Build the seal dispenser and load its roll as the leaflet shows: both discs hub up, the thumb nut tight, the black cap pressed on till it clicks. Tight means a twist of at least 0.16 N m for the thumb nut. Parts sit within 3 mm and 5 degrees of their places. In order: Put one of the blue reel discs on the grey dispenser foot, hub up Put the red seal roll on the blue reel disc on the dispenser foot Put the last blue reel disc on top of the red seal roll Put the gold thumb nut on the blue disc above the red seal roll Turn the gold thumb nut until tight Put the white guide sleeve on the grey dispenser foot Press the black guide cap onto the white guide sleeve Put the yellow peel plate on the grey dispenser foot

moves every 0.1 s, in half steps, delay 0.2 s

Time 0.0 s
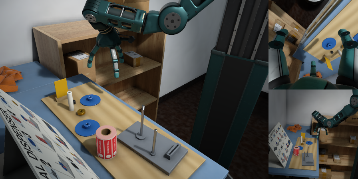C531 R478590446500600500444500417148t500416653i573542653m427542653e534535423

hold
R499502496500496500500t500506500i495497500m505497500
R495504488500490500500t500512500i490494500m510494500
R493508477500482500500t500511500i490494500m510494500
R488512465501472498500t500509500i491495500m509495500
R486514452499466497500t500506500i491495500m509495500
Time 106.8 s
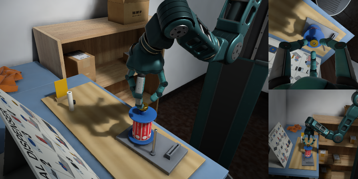C531 R510578372500600500572500431045t500469652i527516652m473516653e568548397

R411496550500488500500t500504501i496498501m505497500
R403504553500482500500t500502499i497498499m504498499
R401508555500476500500t500510496i488493495m511493495
R401510555499472502500t500503499i496497499m504498499
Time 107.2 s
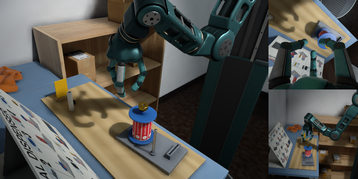C531 R493576381501600500578500437036t500474653i523513653m478513652e559545399

R399508554499472502500t500506498i492495497m507496497
R402508553499470502500t500496502i505503502m495503502
R402510551501470503500i505503502m495503502
R404516552501468503500
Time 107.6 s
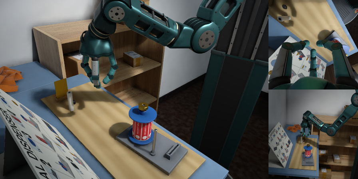C531 R472578392501600500589499454022t500479650i516509650m484509650e547540402

R404522552499468502500
R414534546499470502500
R430544537499474504500
R455546522499480504500
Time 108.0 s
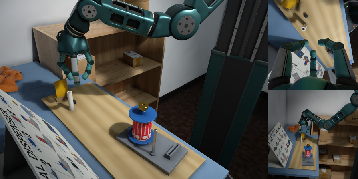C531 R455582401501600500596499473032t500475652i521512652m479512652e537534406

R477538512499486502500
R495522503
R500508500
hold
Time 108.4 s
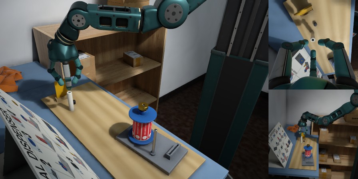C531 R446590406501600500599499486033t500475652i522512652m479512652e529526410

hold
hold
R497510501
R497522503
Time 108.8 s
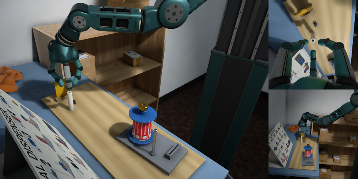C531 R446590406500600500599500486033t500475652i522512652m479512652e529527410

R497532503
R499536502
R499534502
R498528499t500502500i498499500m502499500
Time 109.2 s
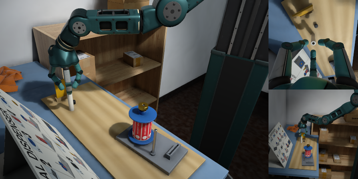C531 R446596406501600500599500486033t500475652i522512652m479512652e527525410

R498518499t500508500i493496500m506496500
Rt500511500i490494500m510494500
R500502500t500504500i497498500m503498500
Rt500504498i493496497m507496497
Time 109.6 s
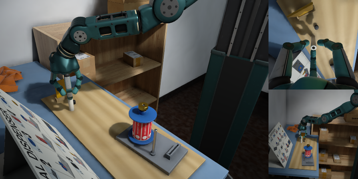C531 R446601406500600500599500485020t500482652i516509653m484509652e526523410

Rt500509496i487493493m512493493
Rt500515493i481489489m519489489
Rm517490490
hold
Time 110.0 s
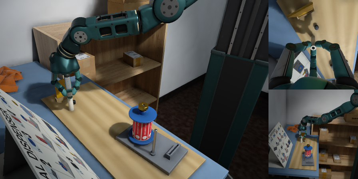C531 R446601406500600500599500485013t500485651i513507651m487507651e526523410

hold
R500482500
R503462499
R508442496
R518430491
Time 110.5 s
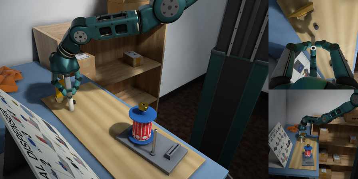C531 R445598406500600500599500485012t500486651i512507651m488507651e527524410

R537430476
R557438459
R573452448
R582458440
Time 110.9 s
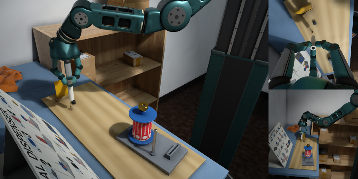C531 R451585403500600500599500486012t500486651i512507651m488507651e536532408

R586466435
R586470433
R588474433
R591474432
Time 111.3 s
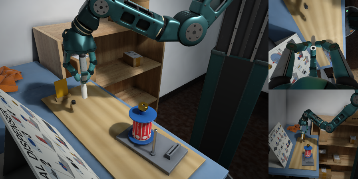C531 R467576391499600500599501486012t500486651i512507651m488507651e547540403

R593476431
R594476429
R592474428
R589472430
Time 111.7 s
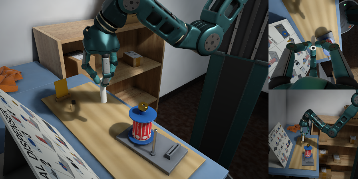C531 R486571377499600500599501486012t500486651i512507651m488507651e558545399

R589478431
R588484433
R582498438
R572512445
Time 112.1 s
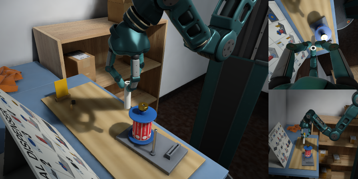C531 R505566363499600500599501485012t500486651i512507651m488507651e566546394

R547526463
R525532481
R508524494
hold
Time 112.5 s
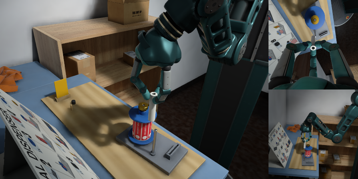C531 R518569353500600501599500485012t500486651i512507651m488507651e571548393

hold
hold
hold
hold
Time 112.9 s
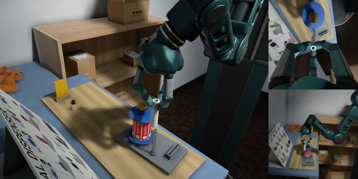C531 R518571353500600500599500485012t500486651i512507651m488507651e572548393

hold
R503504499
R506506500
R508510500
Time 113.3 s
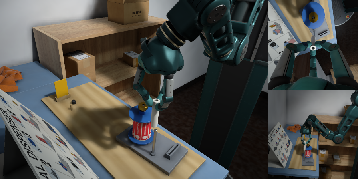C531 R518571353500600500599500485012t500486651i512507651m488507651e572548393

R507510498
R505510497
R503510499
R500510500
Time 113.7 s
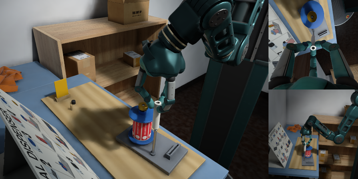C531 R520573353500600500599500485012t500486651i512507651m488507651e573549394

R500510500
R500512500
R500512500
R500512500
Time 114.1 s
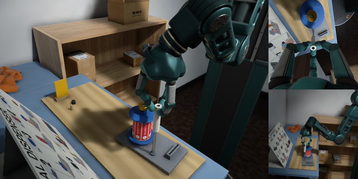C531 R520575353500600500599500485012t500486651i512507651m488507651e574549395

R500510500
R500508500
hold
R500500500
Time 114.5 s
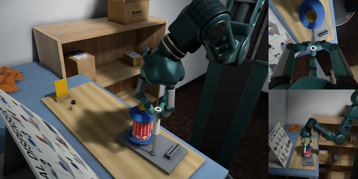C531 R520577353500600500599500485012t500486651i512507651m488507651e574549395

hold
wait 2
R500514500
R501532498
R499554497
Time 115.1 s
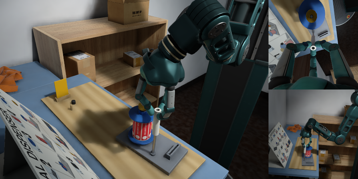C531 R520577353500600500599500485012t500486651i512507651m488507651e575549396

R498564499
R498564499
R499554497
R499540497
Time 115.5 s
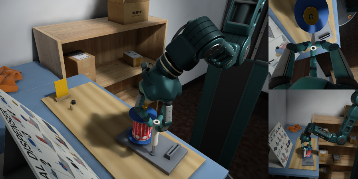C531 R520590353501600501599499486011t500486651i512507651m488507651e577550399

R497526497t500510495i487493493m512492494
R496512499t500503498i496497498m504497498
R498504499499498502500t500499500i501500500m499500500
R498502499t500498500
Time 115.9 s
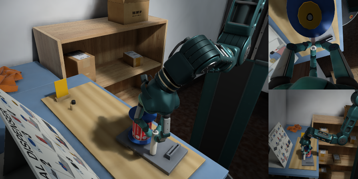C531 R520596352500600500599500485012t500486651i513508652m488507651e578551400

Rt500498500i501501500m499501500
Rt500498500i501501500m498501500
Rt500496500i503502499m496502499
Rm497502500
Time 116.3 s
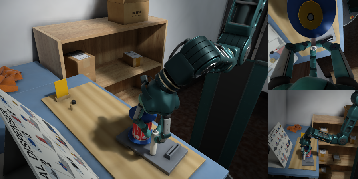C531 R520596352500600500599500486017t500483651i515509652m486508652e578551400

Rm498501500
R500496500i502501501m499501501
R500480500t500498501m498501501
R500460500500502500500
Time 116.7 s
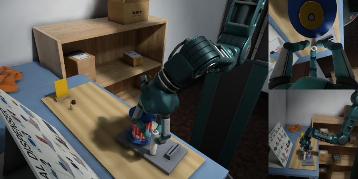C531 R519596352500600500599500486023t500480651i518510651m483510651e578551400

R497436503500506500500t500498501m498501501
R488424511500514500500t500497500i502501500m497502500
R470422528500524500500t500497500m498501500
R453428544501532498500
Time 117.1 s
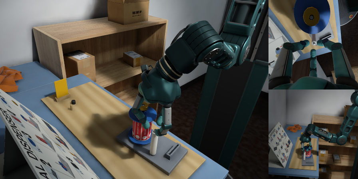C531 R519584353499600500598501482028t500478652i519511652m481511652e576550398

R438436556501536498500
R431442560501538498500
R423450564502538501500
R421456565502538501500
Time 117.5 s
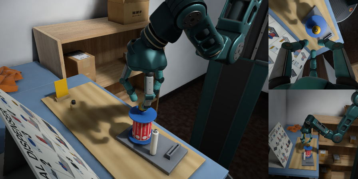C531 R509572362500600500592500461031t500476652i521512652m480512652e569548395

R420460567502538501500
R420462569500540500500
R419462571500540500500
R417460570502538501500
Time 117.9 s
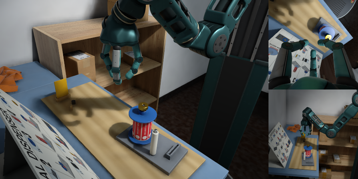C531 R490562378500600500576500435031t500476652i521512652m480512652e552540393

R417456570502538501500
R417456570502538501500
R417456570499538502500
R418458568499538502500
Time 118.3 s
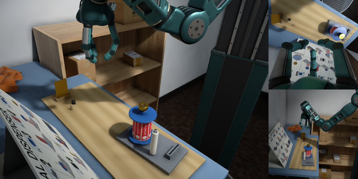C531 R473553392501600500555500416031t500476652i521512652m480512652e536530396

R420460569501540503500
R421464570502538501500
R426472567502536501500
R433484561499532502500
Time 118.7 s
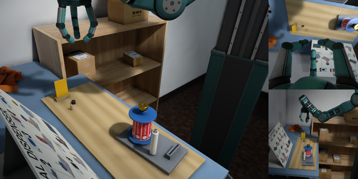C531 R456545407501600500529500404031t500476652i521512652m480512652e520514402

R451500543499526502500
R471512526501516503500
R489512509502508501500
hold
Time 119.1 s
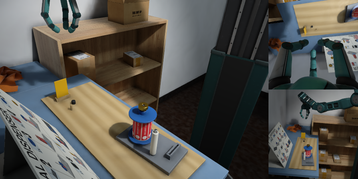C531 R445544417500600500511500401031t500476652i521512652m480512652e512499406

R501500498
hold
R500502500
R500506500e502508501
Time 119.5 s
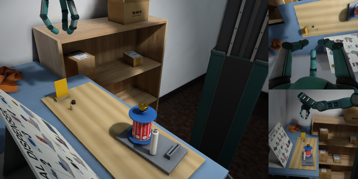C531 R445545417500600500510500400031t500476652i521512652m480512652e511498406

R500516500e500518500
R500526500e500528500
R501534498e500536500
R500542500e502544501
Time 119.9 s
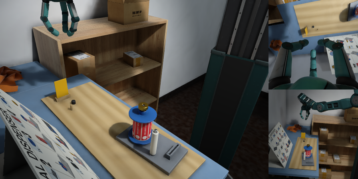C531 R445548417500600500510500401031t500476652i521512652m480512652e511501406

R500552500e502550501
R500560500e502552501
R500556500e502550501
R500552500e502550501
